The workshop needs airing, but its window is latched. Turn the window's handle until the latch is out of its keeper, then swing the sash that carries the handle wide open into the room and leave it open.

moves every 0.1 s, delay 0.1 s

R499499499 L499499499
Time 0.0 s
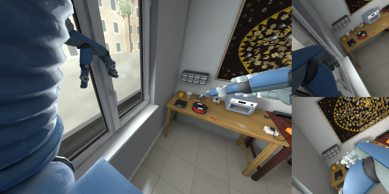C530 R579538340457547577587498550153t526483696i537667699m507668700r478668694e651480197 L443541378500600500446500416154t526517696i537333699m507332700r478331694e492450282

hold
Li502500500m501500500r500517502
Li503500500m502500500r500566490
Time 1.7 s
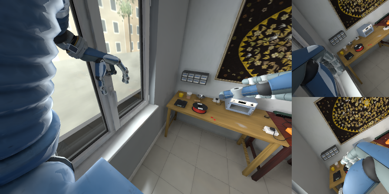C530 R591538336456547577586498550153t526483696i537667699m507668700r478668694e656487186 L460554386513598516434520427116t527502698i542361700m511358700r482435607e487448284

R539499485 L524522532521495501500t500488500i500511500m500512500
R536499486 L519520534521493504500t500488500i500511500m500512500
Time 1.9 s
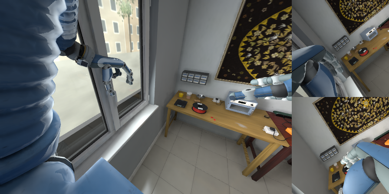C530 R598538334456547577586498551153t526483696i537667698m507668700r478668694e658492178 L466559392514595527435530430101t527494698i542368700m511366700r482435607e487448286

R529499489e508526475 L517517534520493508500t500489500i500512500m500512500e540523510
R521498492 L516516532520493511500t500489500i500512500m500512500e530518503
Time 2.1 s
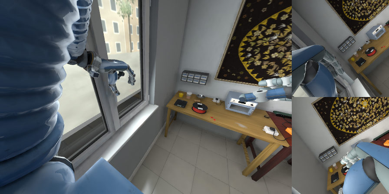C530 R604538332456547577586498551153t526483696i537667698m507668700r478668694e660498172 L469562399510592538437536431086t527487698i542376700m511374700r482435607e491450288

R512498495 L515513529519494513500t500489500i500506500m500510500e517509495
L514509525518494514500t500489500i500505500m500505500e505501491
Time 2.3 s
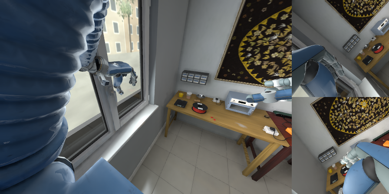C530 R607538330456547577586499550153t526483696i537667698m507668700r478668694e661502168 L471564405503587548437539433071t527480698i542384700m511382700r482435607e496453289

L512505520516494514500t500489500m500503500e501498489
L511502516514494514500t500489500e500498489
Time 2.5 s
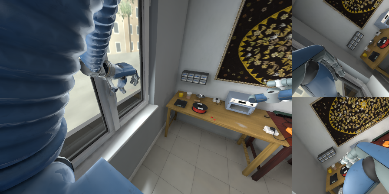C530 R608538330456547577586498550153t526483696i537667698m507668700r478668694e661503166 L473566410493582557436540434061t527473698i542386700m511385700r482435607e497454287

L510501511512494514500t500496499i500503499m500504499r500500498e499498490
L509500508511494514500t500498500i500500499m501500500r500501500e498498492
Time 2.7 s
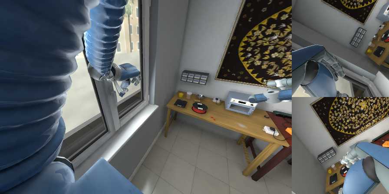C530 R608538330457547577587498550153t526483696i537667698m507668700r478668694e661503166 L475566413484577562436540435053t527466698i542387700m511387700r482435607e498453285

L506498505509493513500t500496500i500502500m500501500r500500499e497497493
L504498503508493513500t500490499i500504500m500503499r500499496e497497494
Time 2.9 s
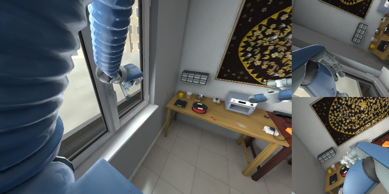C530 R608538330457547577587498550153t526483696i537667698m507668700r478668694e661503166 L476566415475571566435539434052t527466698i542388699m511388699r482436606e497453282

L502497501506493512500t500498500i500500501m499500500r500499500e496497495
R497498499 L501498499505492512500t500502500i500497500m500498500r500500502e496498496
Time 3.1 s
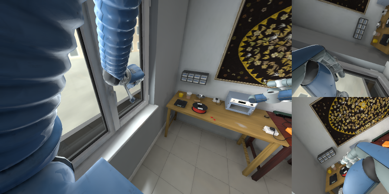C530 R608538330457547577587498550153t526483696i537667698m507668700r478668694e661503167 L477565416467566568436537433044t527460697i542391699m511390699r482435603e497453281

L501497498504492511500m500497501r500501503e497498497
L501497496503491511500e498499497
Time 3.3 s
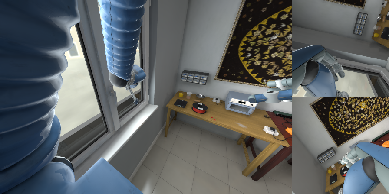C530 R608538330457547577587498550153t526483696i537667698m507668700r478668694e661503167 L476565416459561568437535431049t527462698i542388700m511387699r482435606e497452279

L501498494501491511500e499499498
L500499493500491510500e499499499
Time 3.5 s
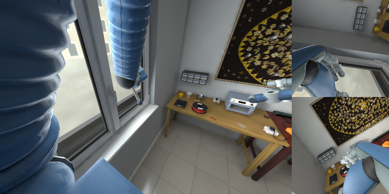C530 R608538330457547577587498550153t526483696i537667698m507668700r478668694e661503167 L476564416451557566439532428050t527463698i542387699m511387700r482436607e497452278

L499499492499490510500e500500501
L498499492498490509500e500501502
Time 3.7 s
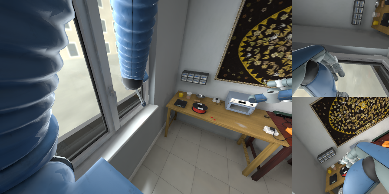C530 R608538330457547577587498550153t526483696i537667698m507668700r478668694e661503167 L476564414444553563441528424051t527463698i542387699m511387700r482436607e497452277

L496500491497489508500e502501503
L495500491496488508500e503502504
